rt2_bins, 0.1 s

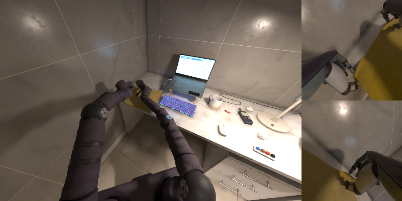R 991 -130 31, 70 -4 -72, 68 36 64, 9, tips 16 24 140, 15 61 140, 6 34 75, -9 34 66, -22 32 59. L 815 51 24, -1 0 -100, -92 -39 1, 10, tips 15 -23 139, 15 -61 140, 6 -35 75, -9 -34 66, -23 -33 59. Camera 56 -22 667, 72 -19 -67, -26 -97 0

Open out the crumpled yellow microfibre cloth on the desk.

0 128 128 128 128 128 128 214 128 128 128 128 127 128 128 128 128 128 128 128 128 128 128 128 128 128 128 128 128 213 128 128 128 128 129 128 128 128 131 128 128 128 128 128 128
